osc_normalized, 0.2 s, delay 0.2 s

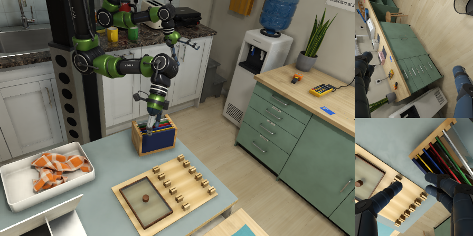R 439 -343 166, -6 -1 -100, -12 99 -1, 37, tips 0 -28 145, 12 26 147, -12 26 147. L 404 211 238, 79 -2 -61, -61 2 -79, 126, tips 0 75 145, 12 -74 147, -12 -74 147. Base. Camera 686 -1028 779, -18 78 -60, 94 31 12

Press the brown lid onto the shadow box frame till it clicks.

[0.108, -0.228, -0.112, -0.009, -0.016, -0.158, 0.42, 0.000, 0.000, 0.000, 0.000, 0.000, 0.000, 0.000, 0.000, 0.000, 0.002, -0.002, -0.001, 0.000, 0.000, 0.000, -1.00, 0.000, 0.000, 0.000, 0.000, 0.000, 0.000, 0.000, 0.000, 0.000, 0.000, 0.000, 0.000]
